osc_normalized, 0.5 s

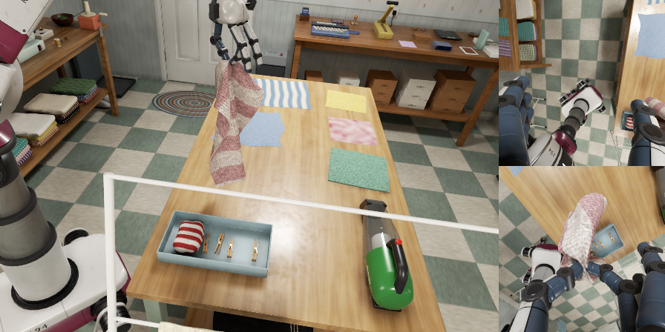R 601 -190 478, 0 -9 -100, 28 -96 8, 2, tips 0 -7 144, 23 78 145, 0 12 146, -23 77 145. L 497 206 711, -4 27 -96, 68 -70 -23, 126, tips 0 76 145, 23 -74 147, 0 -74 147, -23 -74 147. Camera 109 -888 813, 51 60 -62, 79 -60 7

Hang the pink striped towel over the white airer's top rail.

[-0.215, -0.642, 0.259, -0.087, 0.005, -0.481, 1.00, 0.000, 0.000, 0.000, 0.000, 0.000, 0.000, 0.000, 0.000, 0.000, 0.000, 0.000, 0.000, 0.000, 0.000, 0.000, 0.000, 0.000, 0.000, -1.00, 0.000, 0.000, 0.000, 0.000, 0.000, 0.000, 0.000, 0.000, 0.000, 0.000, 0.000, 0.000]
